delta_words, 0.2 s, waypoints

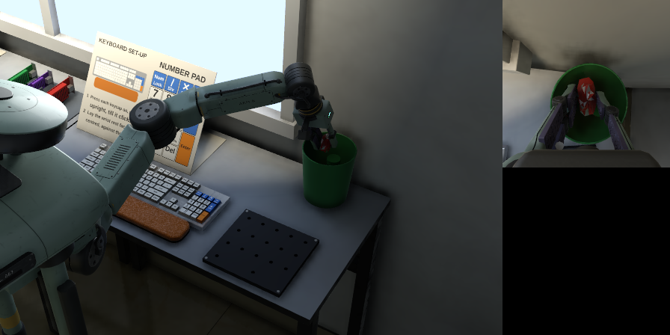R 206 1191 1499, 34 91 24, 88 -21 -44, 33. Base. Camera 2169, 1 65 76, 100 -1 0

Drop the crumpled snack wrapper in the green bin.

R down 10 tipaway 0 close 4 B500500500
